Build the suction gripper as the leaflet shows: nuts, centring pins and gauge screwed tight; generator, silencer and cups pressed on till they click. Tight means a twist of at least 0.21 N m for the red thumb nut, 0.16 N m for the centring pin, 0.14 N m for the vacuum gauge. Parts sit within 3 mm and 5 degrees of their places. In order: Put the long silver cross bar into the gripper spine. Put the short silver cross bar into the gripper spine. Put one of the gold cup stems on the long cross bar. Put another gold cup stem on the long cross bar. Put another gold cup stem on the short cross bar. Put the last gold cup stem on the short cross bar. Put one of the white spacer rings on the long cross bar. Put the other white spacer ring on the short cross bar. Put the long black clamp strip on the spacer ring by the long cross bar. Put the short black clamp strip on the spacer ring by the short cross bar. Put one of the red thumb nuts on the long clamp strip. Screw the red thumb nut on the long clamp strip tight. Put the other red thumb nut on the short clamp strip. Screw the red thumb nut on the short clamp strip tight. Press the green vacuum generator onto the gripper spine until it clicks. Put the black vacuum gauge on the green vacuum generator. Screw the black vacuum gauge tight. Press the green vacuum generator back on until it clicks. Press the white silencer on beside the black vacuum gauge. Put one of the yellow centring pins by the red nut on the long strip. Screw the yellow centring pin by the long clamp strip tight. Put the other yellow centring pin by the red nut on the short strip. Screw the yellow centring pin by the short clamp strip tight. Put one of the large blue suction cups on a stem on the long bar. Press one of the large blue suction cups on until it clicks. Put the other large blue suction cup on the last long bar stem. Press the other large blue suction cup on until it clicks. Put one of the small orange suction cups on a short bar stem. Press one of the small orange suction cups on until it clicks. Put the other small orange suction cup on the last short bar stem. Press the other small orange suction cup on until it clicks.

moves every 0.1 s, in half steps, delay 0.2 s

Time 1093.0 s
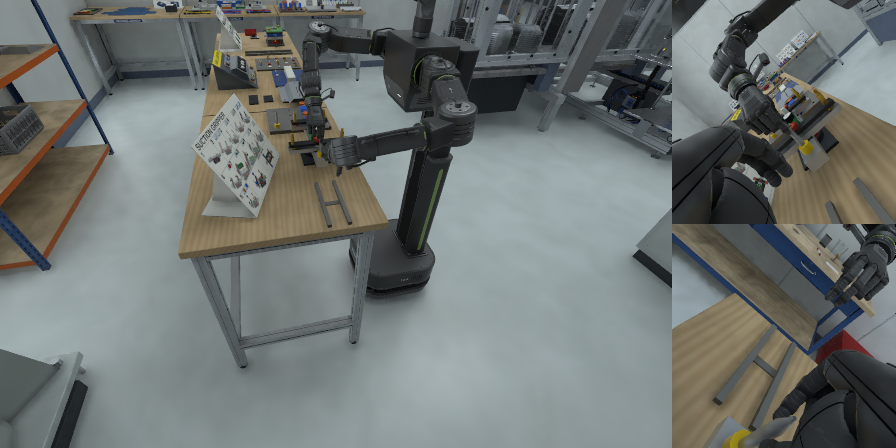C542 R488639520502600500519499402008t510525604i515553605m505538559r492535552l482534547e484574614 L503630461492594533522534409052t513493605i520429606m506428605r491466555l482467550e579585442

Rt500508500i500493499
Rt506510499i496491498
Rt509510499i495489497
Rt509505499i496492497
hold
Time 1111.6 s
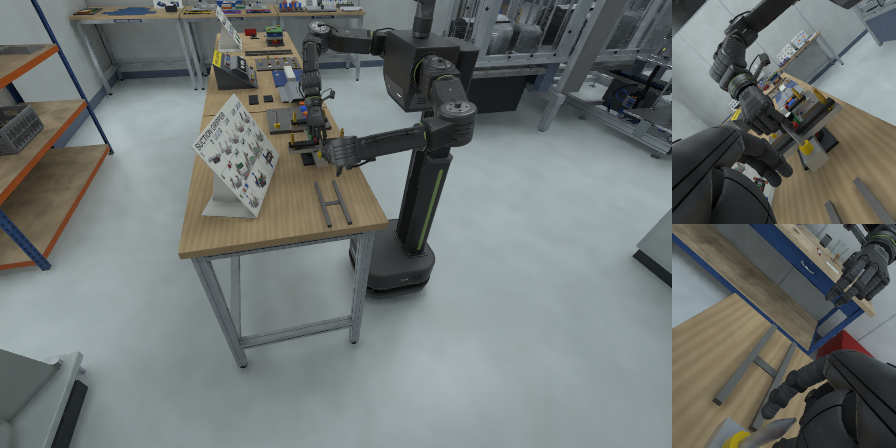C542 R488639520502600500519499402000t503532604i523547605m506538558r491535553l482534548e484575614 L503630461493594533522534409052t513493605i520429606m506428605r491466555l482467550e579585442

Rt510506499
hold
Rt510507498
Rt510508497i498492496
Rt510509497i497491496
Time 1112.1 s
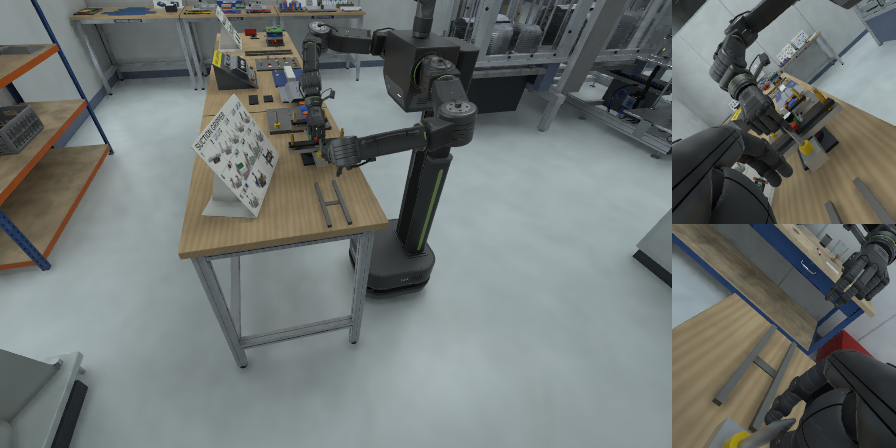C542 R488639520502600500519499402000t506532605i519546605m506538558r491535553l482534548e484575614 L503631461493594533522534409052t513493605i520429606m506428605r491466555l482467550e579585442

Rt510510497
Ri498490496
Rt510511496
Rt507498500i498502500
Rt507495500i498505500
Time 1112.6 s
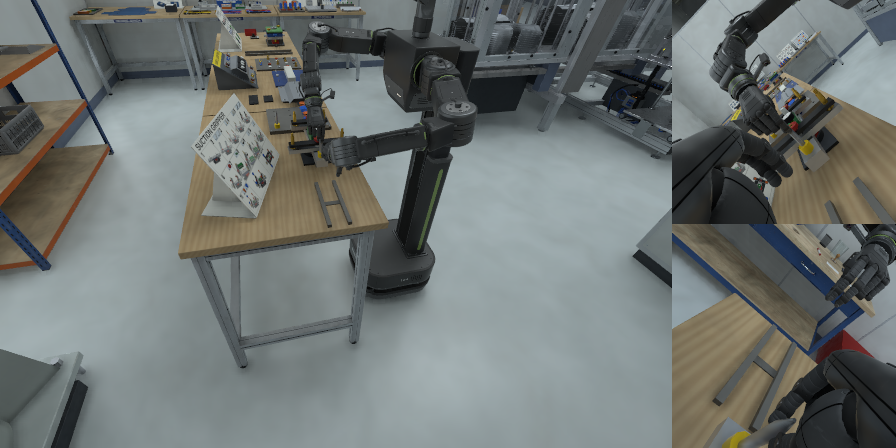C542 R488639520502600500519499402000t507531604i515547605m506538558r491535553l482534548e484575614 L503630461493594533522534409052t513493605i520429606m506428605r491466555l482467550e579585442

Rt506494500i498506500
Rt501497500i501504500
Rt494499500i506501500
Rt490503500i510497500
Rt490506500i510495500
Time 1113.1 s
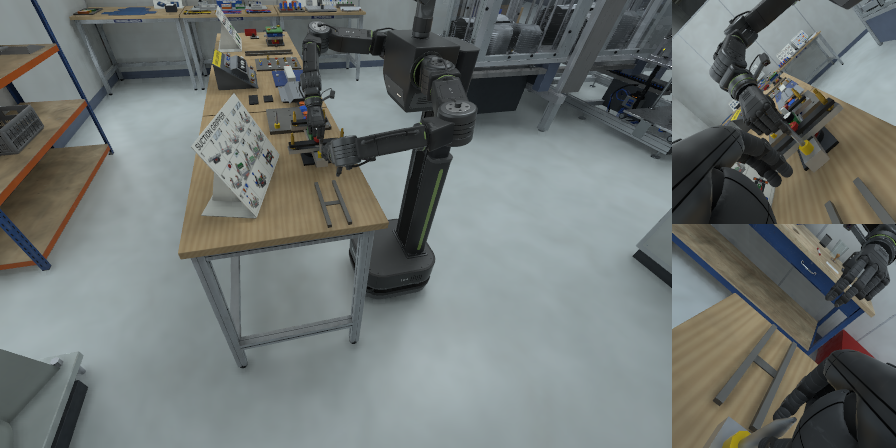C542 R489639520502600500519499402007t513525604i514553605m506538558r491535553l482534548e484575614 L503630461492594533522534409052t513493605i520429606m506428605r491466555l482467550e579585442

Rt495507500i505494500
Rt503509499i499492498
Rt509511499i495489497
Rt509510498i494489496
Rt510506499i496493498
